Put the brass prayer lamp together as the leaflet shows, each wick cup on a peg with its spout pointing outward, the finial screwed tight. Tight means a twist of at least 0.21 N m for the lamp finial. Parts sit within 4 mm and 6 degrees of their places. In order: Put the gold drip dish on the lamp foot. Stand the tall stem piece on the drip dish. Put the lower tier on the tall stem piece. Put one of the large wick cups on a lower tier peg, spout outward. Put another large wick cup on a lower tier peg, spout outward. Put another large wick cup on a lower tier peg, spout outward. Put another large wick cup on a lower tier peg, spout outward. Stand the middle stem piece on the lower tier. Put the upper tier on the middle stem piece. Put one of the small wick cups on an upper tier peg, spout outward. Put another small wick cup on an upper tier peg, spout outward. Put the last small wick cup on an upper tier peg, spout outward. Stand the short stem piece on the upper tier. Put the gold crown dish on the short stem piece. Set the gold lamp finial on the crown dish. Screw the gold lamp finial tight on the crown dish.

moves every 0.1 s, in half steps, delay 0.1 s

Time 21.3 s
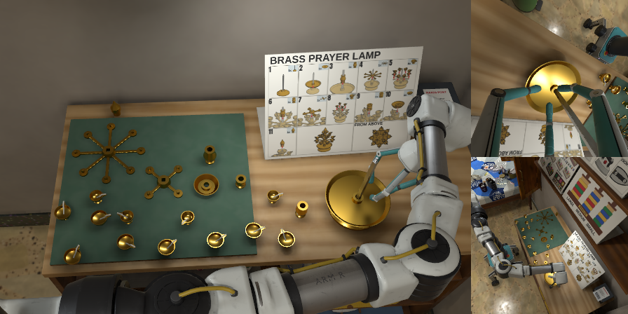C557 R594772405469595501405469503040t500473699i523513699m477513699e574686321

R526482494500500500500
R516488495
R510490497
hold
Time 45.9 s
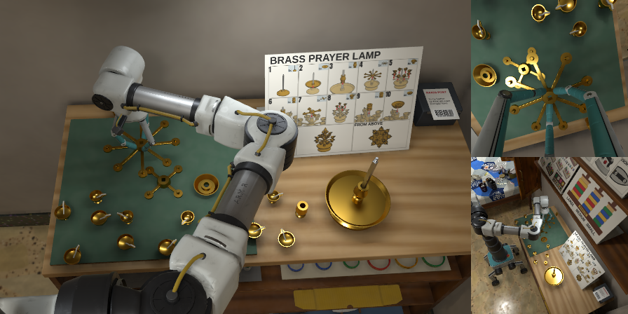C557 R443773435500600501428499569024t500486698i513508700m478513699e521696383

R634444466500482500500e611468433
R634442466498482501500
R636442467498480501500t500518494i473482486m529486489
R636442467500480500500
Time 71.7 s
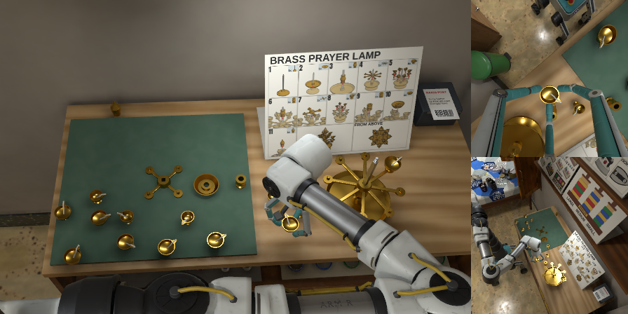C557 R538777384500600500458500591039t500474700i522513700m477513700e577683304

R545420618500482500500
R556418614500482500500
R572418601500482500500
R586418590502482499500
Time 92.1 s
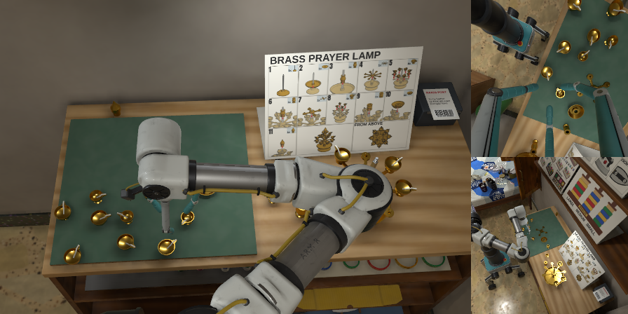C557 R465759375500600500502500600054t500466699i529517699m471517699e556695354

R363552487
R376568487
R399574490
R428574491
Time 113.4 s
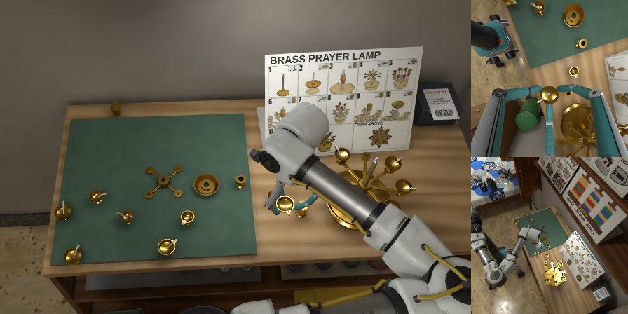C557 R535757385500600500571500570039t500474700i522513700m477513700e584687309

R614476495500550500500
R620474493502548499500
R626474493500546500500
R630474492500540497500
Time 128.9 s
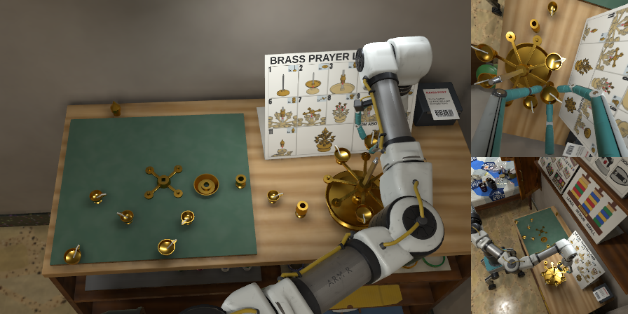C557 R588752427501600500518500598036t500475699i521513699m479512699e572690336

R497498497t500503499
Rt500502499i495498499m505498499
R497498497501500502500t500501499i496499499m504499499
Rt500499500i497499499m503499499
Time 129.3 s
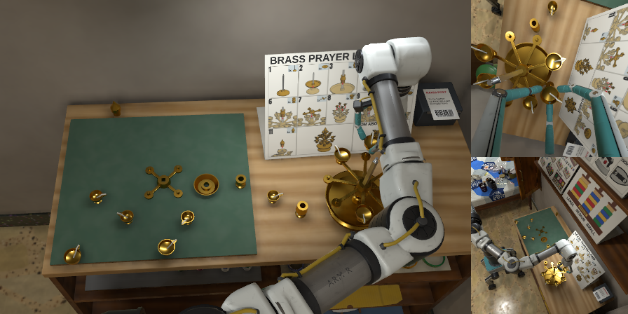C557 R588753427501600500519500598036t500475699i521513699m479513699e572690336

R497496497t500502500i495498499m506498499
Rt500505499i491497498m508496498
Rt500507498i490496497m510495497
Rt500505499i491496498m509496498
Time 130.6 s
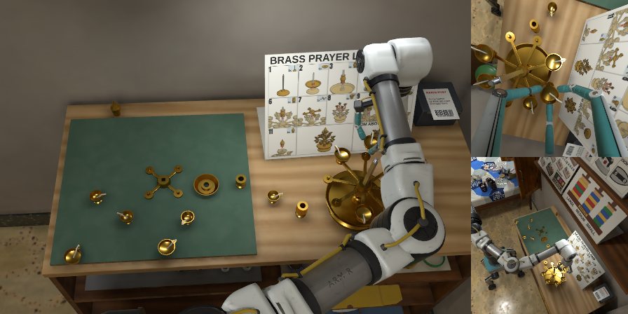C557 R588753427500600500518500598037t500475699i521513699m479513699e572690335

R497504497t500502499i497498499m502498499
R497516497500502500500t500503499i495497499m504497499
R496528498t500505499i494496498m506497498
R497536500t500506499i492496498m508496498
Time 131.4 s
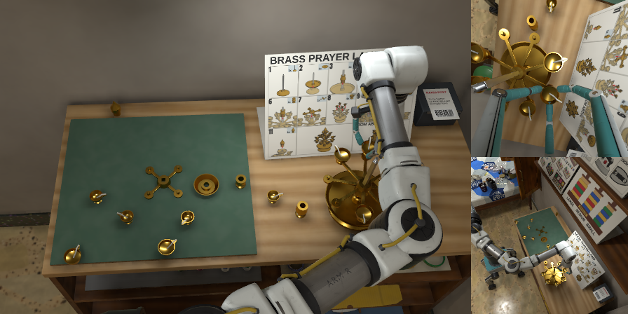C557 R588759427500600500519500598036t500476699i521512699m479512699e572692336

R497510497500500500500
R497506497i496498499m503498499
Rt500502500i497499500m503499500
Rt500501500i498499500m502500500
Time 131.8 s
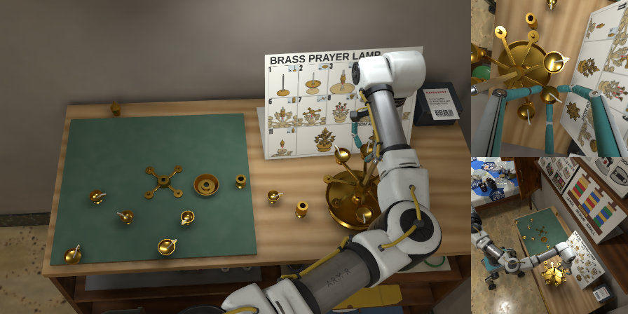C557 R588762427500600500519500598036t500475699i521512699m479512699e572693335

hold
Ri499499500m501499500
Rt500500499
Rm501500500
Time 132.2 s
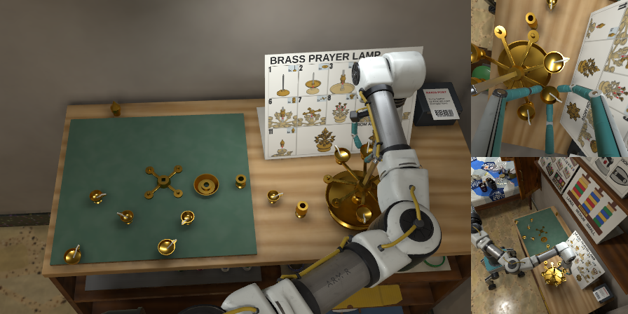C557 R588762427500600500519500598037t500475699i522513700m478513700e572693335

Ri499500499
Rt500501500i498499499m503499499
Rt500502500i497499499m503498499
Rt500501500i499499500m501499500
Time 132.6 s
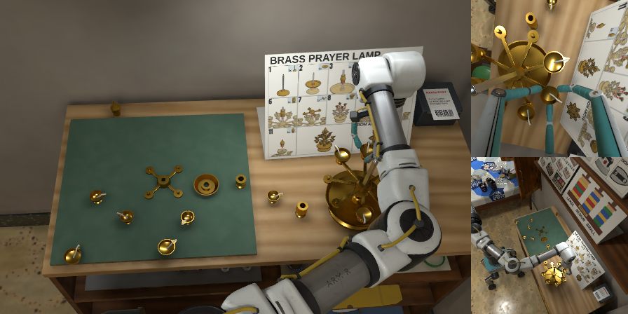C557 R588762427500600500519500598037t500475699i522513699m479513699e572693335

R497494497t500499500i501500501m499500501
Rt500498500i502501500m498501500
Rt500497500i502501500m498501500
Rt500497500i503502500m497502500
Rt500495500i505503500m494503500
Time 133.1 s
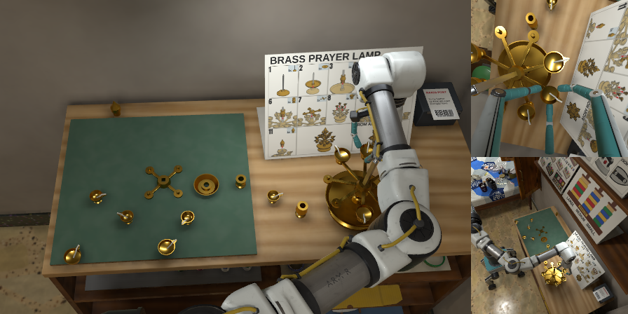C557 R588762427500600500519500598041t500473699i523513700m477514700e572693335

Rm495503500
hold
Rt500499501
hold
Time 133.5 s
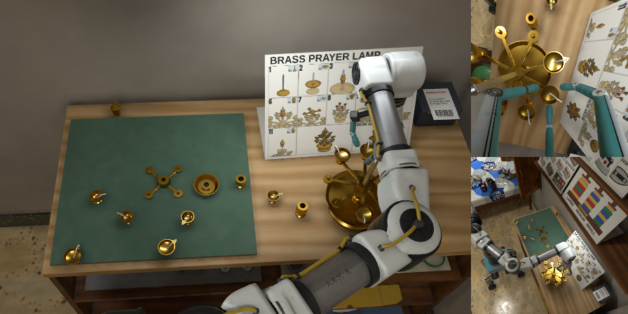C557 R588762427500600500519500598053t500468700i528516700m471517700e572693335

R497488497
R497472497
R490450498
R476428499
R448426499e498480507
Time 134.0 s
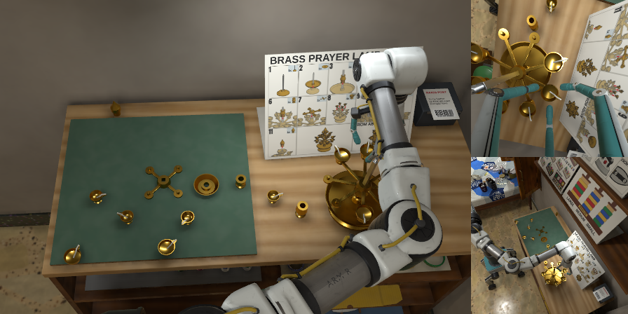C557 R587756427500600500519500598053t500468700i528516700m471517700e572691336

R413440501e498482507
R385466501
R364490497
R355506489
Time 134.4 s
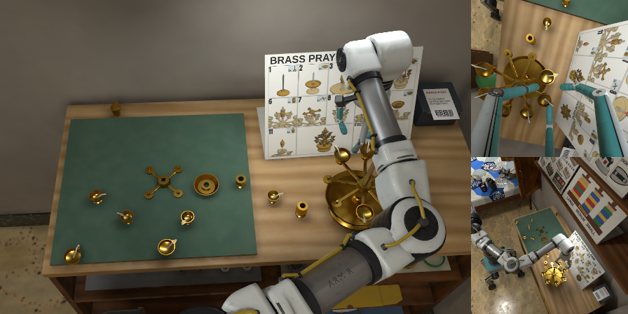C557 R575750428500600500519500598053t500468700i528516700m471517700e572689335

R351514479
R354518469t500499500i501500500
R356520460
R357520454e500510497
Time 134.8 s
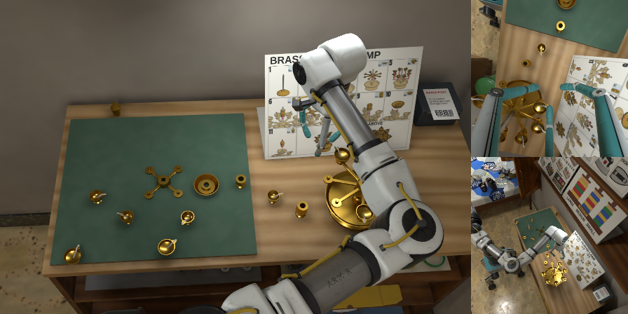C557 R552752425501600500519500598053t500467700i529516700m471517700e572691335

R357520448e498508501
R359520444e495508507
R360520441e492510512
R361520440
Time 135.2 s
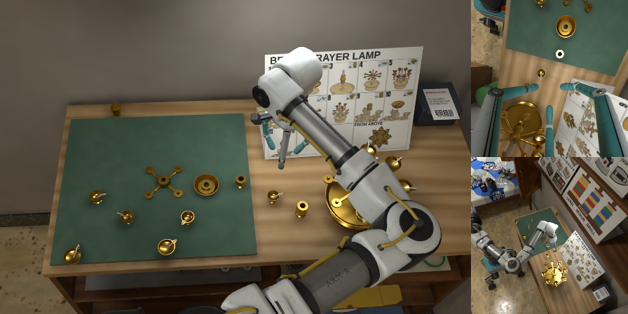C557 R530756417501600500519500598054t500467700i529516700m471517700e572693336

R363520439
R364520438
R363520439
R363520439
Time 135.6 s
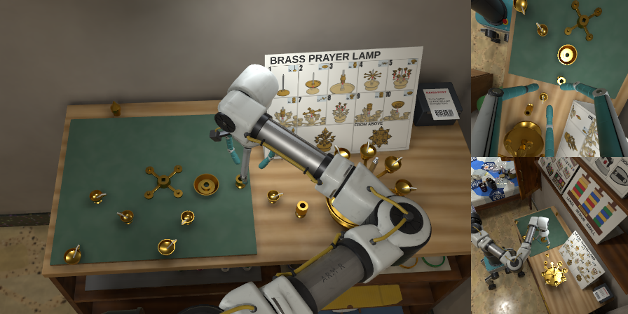C557 R509759408501600500519500598054t500467700i529516700m471517700e569695339

R363520439
R363520436
R363520436e449524552
R363520436
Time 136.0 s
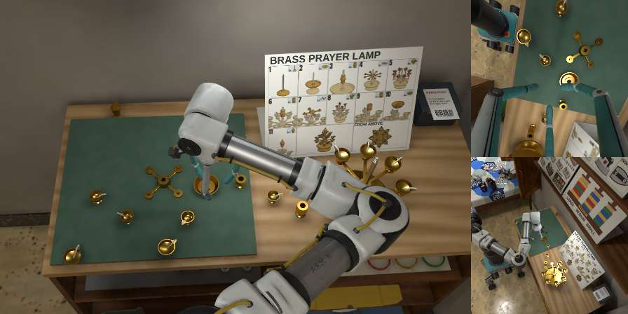C557 R487763398500600500519500598054t500467700i529516700m471517700e563700346

R363520439500498500500
R363520439
R363522439
R364520438
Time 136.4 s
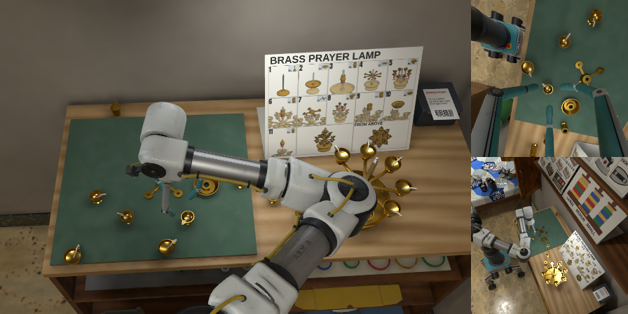C557 R463767388501600500519500598054t500467700i529516700m471517700e548705358

R364520438
R363520436e397532550
R361520437e387530548
R361520437e384524545
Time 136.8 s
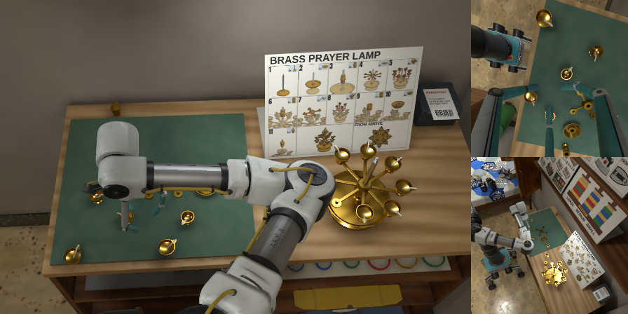C557 R445770379501600500519500598054t500467700i529516700m471517700e536710365

R361522437e382502545
R366522439e382496539
R370522441e382500532
R383522445
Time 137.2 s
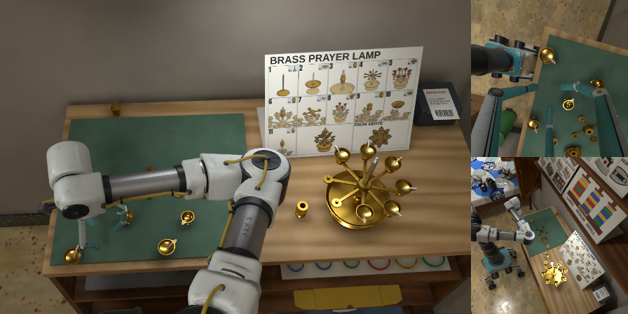C557 R423774370501600500519500598054t500467700i529516700m471517700e515712373

R404522454
R431522466
R457522478
R477520488
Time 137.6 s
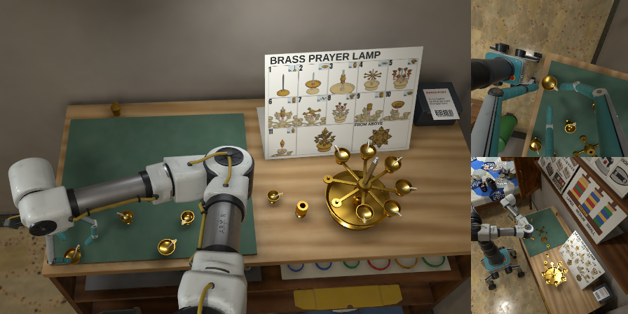C557 R408777363501600500519500598054t500467700i529516700m471517700e499714376

R489516496
R495510497
hold
hold
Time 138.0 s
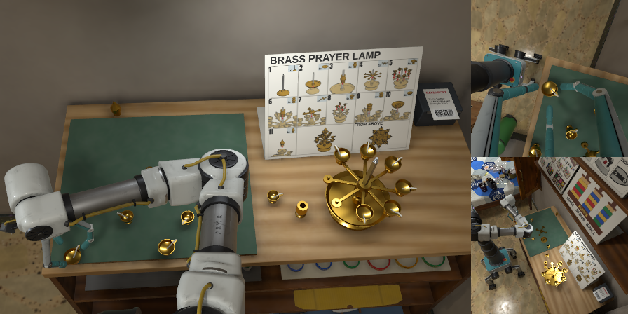C557 R407780362501600500519500598054t500467700i529516700m471517700e496716375

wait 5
R500500500
hold
hold
R499500498
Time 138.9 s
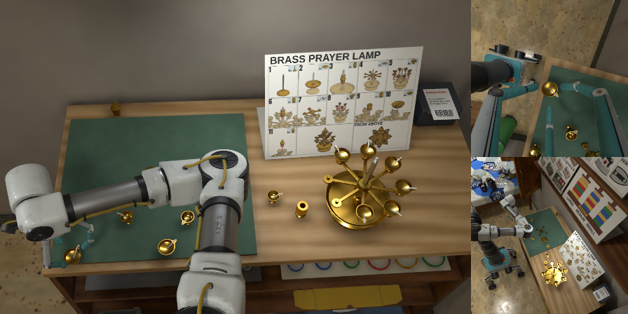C557 R407780362500600500518500598054t500467700i529516700m471517700e497716375

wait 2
R497510497501502502500
R497524497501504502500
R499536498
R499542498t500504500i497499500m503498500
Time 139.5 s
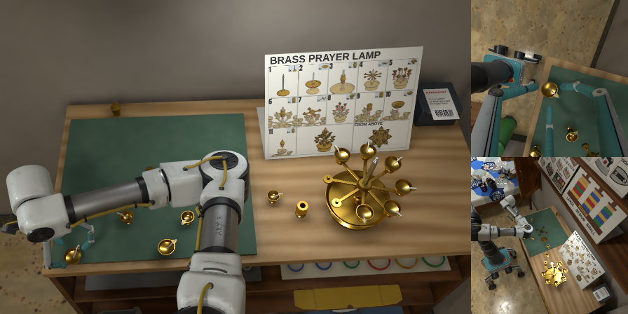C557 R406782362500600500519500598054t500467700i529516700m471517700e497717375

R499536498500502500500t500506500i495498500m505497500
R499528498t500506500
Rt500504500i495497500m504497500
Rt500507498i492495498m508495498
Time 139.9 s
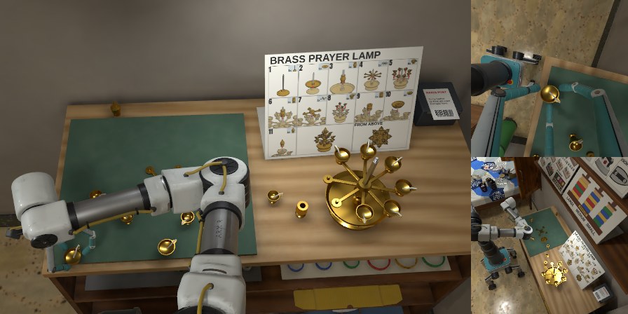C557 R406788362500600500521500598044t500472700i525515700m475514700e497720373

Rt500501500i498499500m502499500
hold
hold
hold
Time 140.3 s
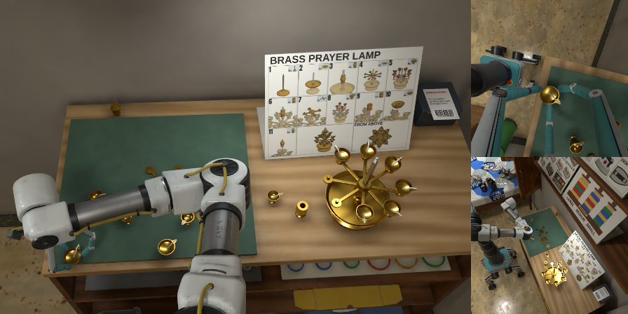C557 R406789363500600500521500598038t500474700i522513700m478513700e498721373

R497494497
R497488497
R497474497
R499462498
R497456500
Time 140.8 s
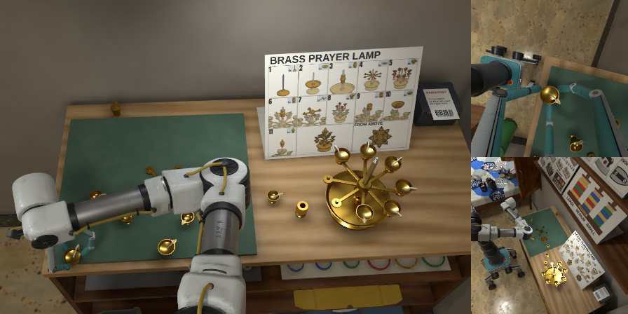C557 R406788362500600500521500598039t500474700i522513700m478513700e497720373

R499460498
R499472498
hold
hold
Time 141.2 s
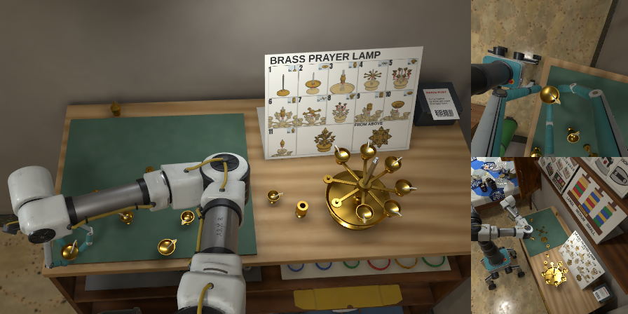C557 R407782363500600500521500598039t500474700i522513700m478513700e497718374

hold
hold
R513496503
R533492509e538486500
R569484519500494500500
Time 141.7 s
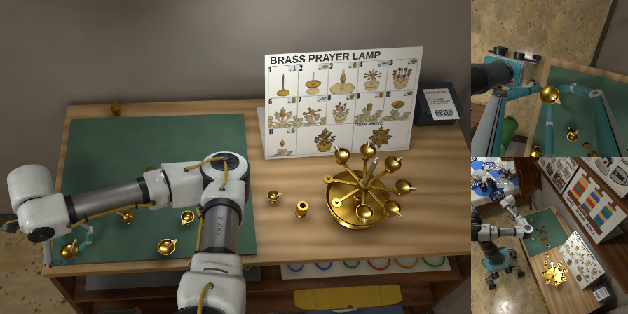C557 R407781363500600500521500598039t500474700i522513700m478513700e497717374

R600476527500488500500
R623472534500478500500
R634470538500468500500
R634470538499458498500
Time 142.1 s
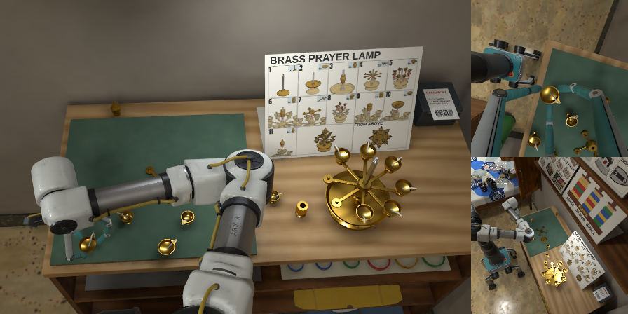C557 R420778367499600500516500599039t500474700i522513700m478513700e512713373

R631470538500452497500
R627470536500450497500
R626472534500448497500
R626472534499448498500e619452440
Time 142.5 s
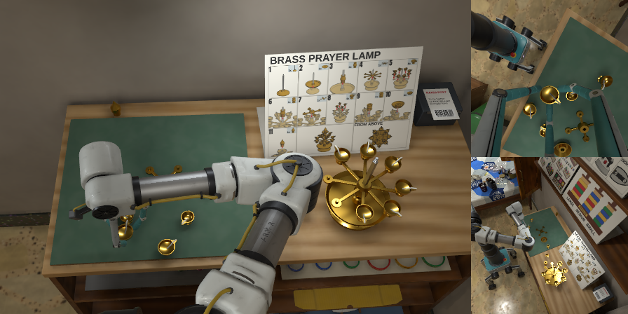C557 R441774373499600500492500600039t500474700i522513700m478513700e533707368

R627472536499448498500
R627470536500448500500
R626470537502448499500
R627470536502448499500
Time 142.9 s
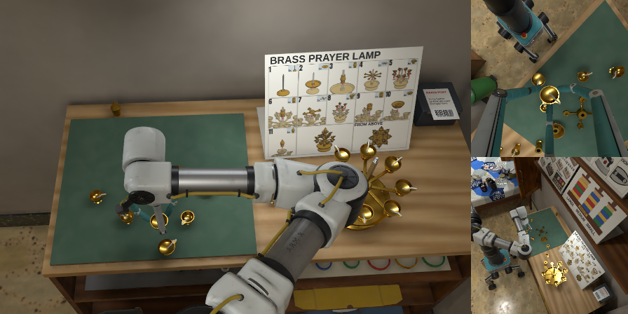C557 R461770379499600500464500593039t500474700i522513700m478513700e551700358

R626470537500448497500
R627472536500448497500
R626470537500448497500
R626470534500448500500e561466420
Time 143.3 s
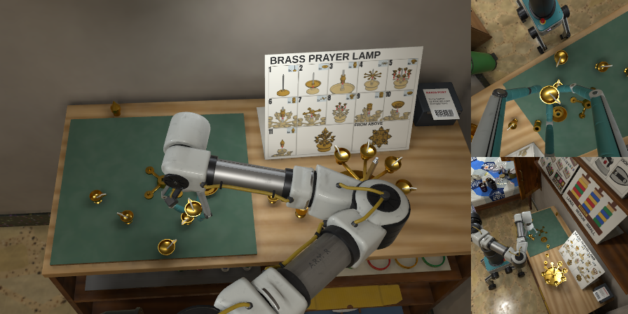C557 R482765385500600500439500580039t500474700i522513700m478513700e564695345

R626470534500448500500
R626472534500448500500
R627472536500448497500
R626470537500446497500
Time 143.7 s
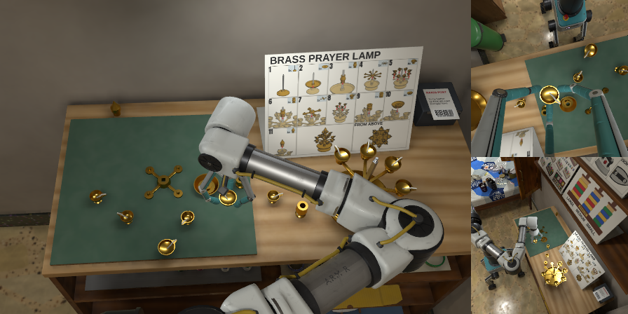C557 R504761392499600500418499557039t500474700i522513700m478513700e575689331

R626470537500446497500
R627470536502448499500
R629470535502448499500
R630470536502450499500
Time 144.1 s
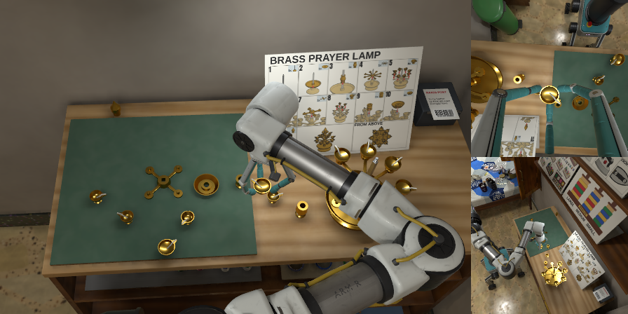C557 R522757398500600500406500534039t500474700i522513700m478513700e578688325

R633470536500452497500
R633470536500460497500
R628470537502470499500
R612478530500482500500
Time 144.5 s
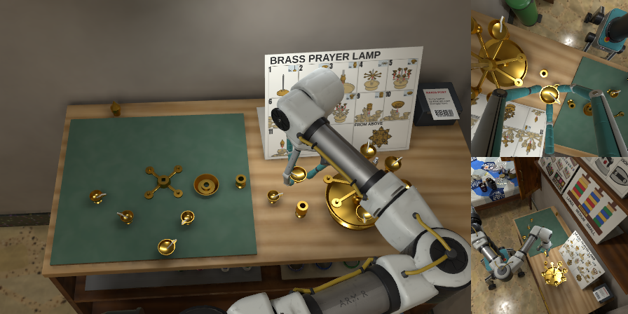C557 R543753404500600500400500509039t500474700i522513700m478513700e580686320

R591486524e502490499
R562498516e500494500
R539504510
R518508503
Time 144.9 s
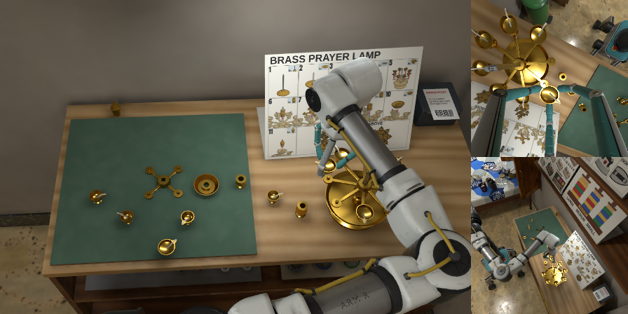C557 R559751409499600499400499501039t500474700i522513700m478513700e580685319

R507508499
hold
R499502498
hold
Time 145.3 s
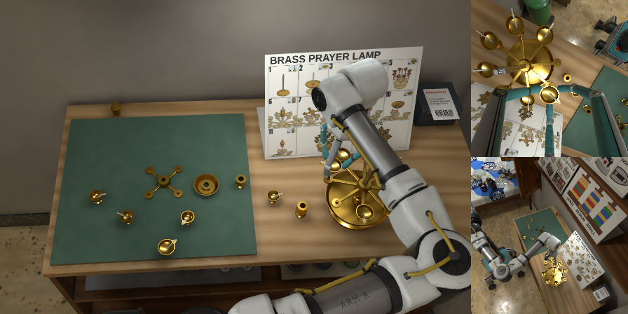C557 R562752410499600500400499501039t500474700i522513700m478513700e580685319

hold
hold
R497508497502498499500
R496520495
R496532495
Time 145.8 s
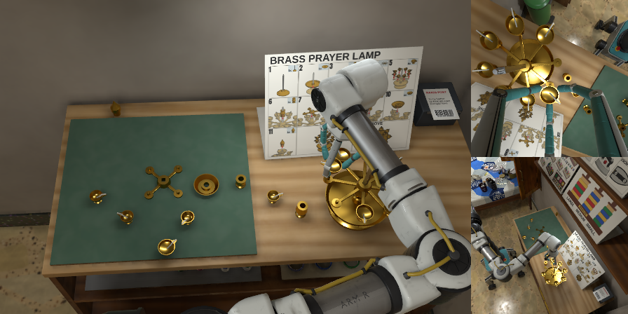C557 R562753410500600500400500501039t500474700i522513700m478513700e580685319

R497536497
R497532497
R497526497
R497518497
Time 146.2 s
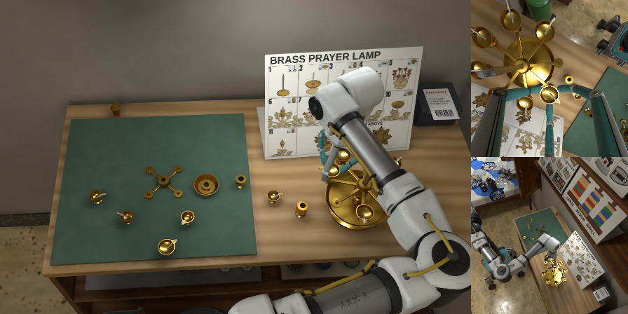C557 R562759410500600500400500500039t500474700i522513700m478513700e581687319

R497514497
R497508497500498500500
hold
R496498495500496500500
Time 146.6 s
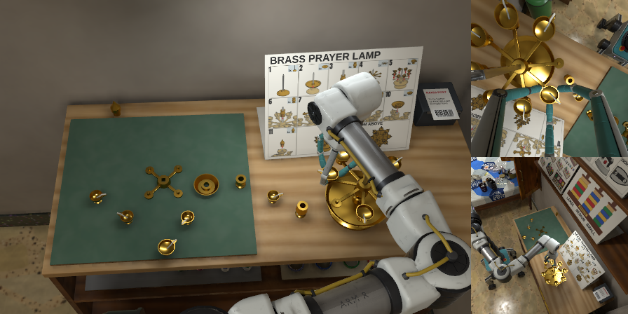C557 R562762409500600500400500499039t500474700i522513700m478513700e581687319

hold
hold
hold
hold
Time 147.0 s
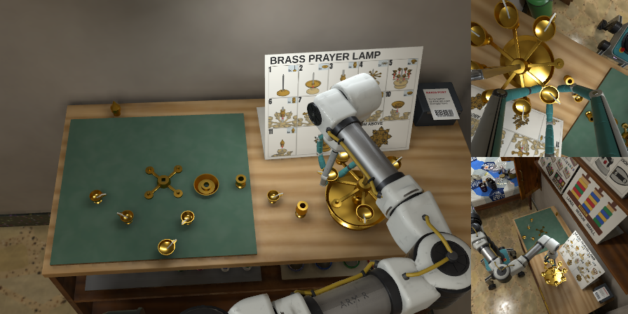C557 R562762409500600500400500498039t500474700i522513700m478513700e581687318

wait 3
Rt500498500i502501500m498501500
R499494498t500493500i506503500m494504500
hold
hold
R497496497
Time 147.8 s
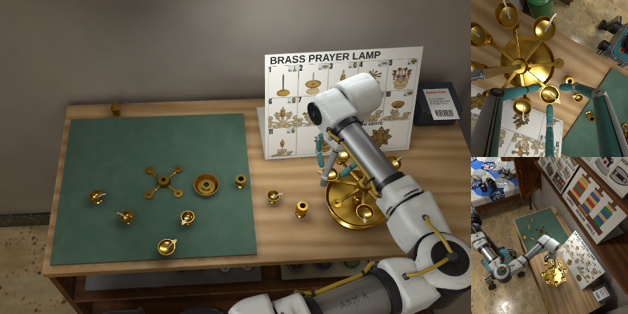C557 R562762409500600500400500498051t500467700i528516700m472516700e581687318

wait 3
R497482497
R496466495
R484448493
R467440485
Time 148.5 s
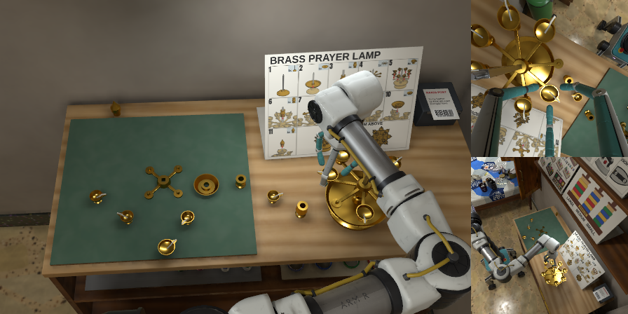C557 R562759409500600500400500498053t500467700i528516700m472517700e581687318

R435450473
R404468462
R381490452
R370508448i501501500m499500500
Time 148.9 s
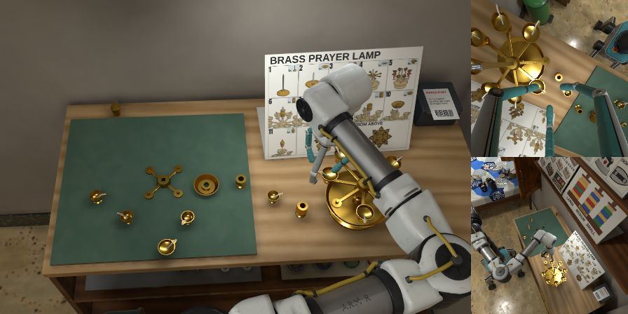C557 R552752405500600501400500498053t500467700i528516700m472517700e581686318

R367522448500502500500
R366530446e494504515
R367534448
R368534445
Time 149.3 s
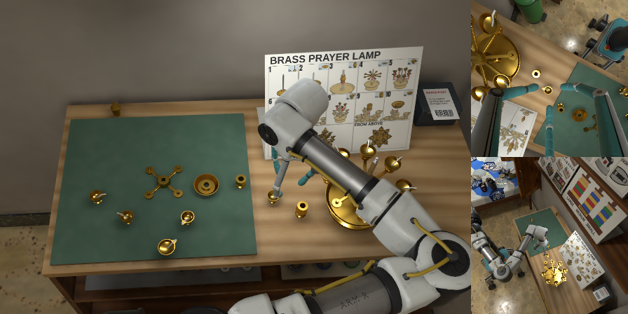C557 R531756397501600501400501499054t500467700i529517700m471517700e580687319

R369536447498502501500
R369536447
R369538447
R369536447500502500500
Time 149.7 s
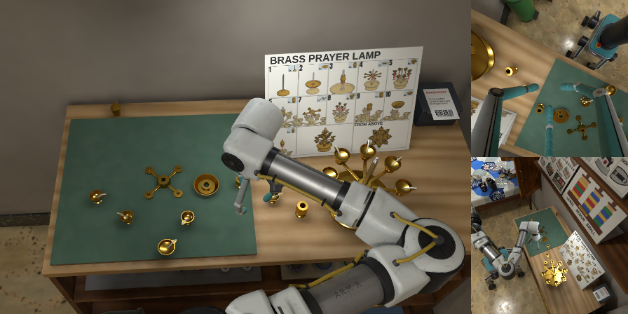C557 R511762389501600500400501500054t500467700i529517700m471517700e578689325

R368538445e462526564
R368536445
R367536448
R370536448
